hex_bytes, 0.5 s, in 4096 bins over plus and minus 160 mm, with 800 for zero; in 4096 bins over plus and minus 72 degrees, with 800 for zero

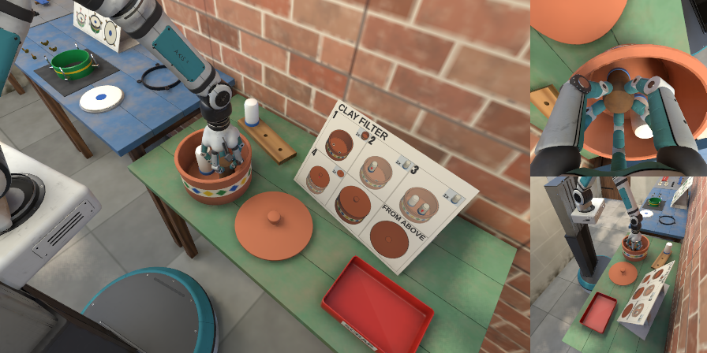R -123 686 605, 0 100 -1, -81 0 58, 41, tips 0 -28 145, 27 -9 146, 17 23 146, -17 23 146, -27 -9 146. Base. Camera 805, 0 78 62, 100 0 0

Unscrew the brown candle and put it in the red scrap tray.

8037FF7F97F57FD25ABC08006C98A199F7719189039659156F595B90E65575A918800800800
